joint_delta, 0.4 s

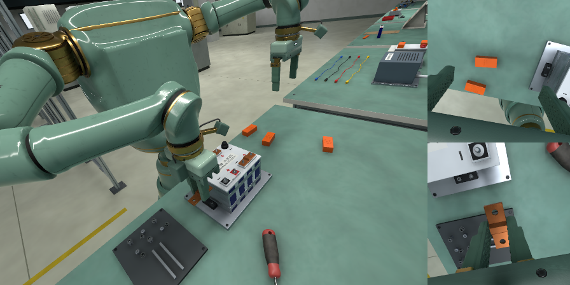R joints 75 42 -83 111 109 -109 13, 420 -171 169, 0 0 -100, 100 0 0, 21. L joints 114 56 -109 116 -112 100 -153, 412 259 284, 0 0 -100, 0 -100 0, 110. Torso joints 406. Base. Camera 680 -335 504, -61 55 -57, 73 66 -15

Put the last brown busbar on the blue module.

R533400475473520488581491
